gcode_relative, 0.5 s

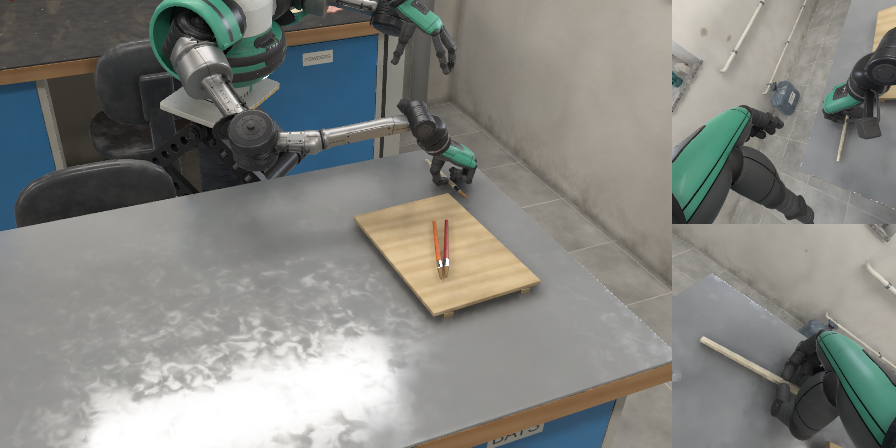R 615 -107 -4, -6 6 -100, 70 71 0, 0, tips 18 36 105, 19 54 107, 7 43 72, -10 40 63, -21 40 57. L 501 -15 224, 0 0 -100, -100 0 0, 96, tips 15 12 123, 21 -106 124, 4 -106 125, -13 -107 122, -28 -104 102. Camera 947 -1498 861, -33 76 -57, 92 40 0

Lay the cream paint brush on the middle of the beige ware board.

T1 G91 G1 X0.8 Y0.1 Z42.2
T1 M100 (thumb) 0.1 1.5 -0.5
T1 M100 (index) 0.0 -1.6 -0.3
T1 M100 (middle) 0.1 0.2 -5.6
T1 M100 (ring) 0.1 -0.1 -4.2
T1 M100 (little) 0.3 0.6 -3.8
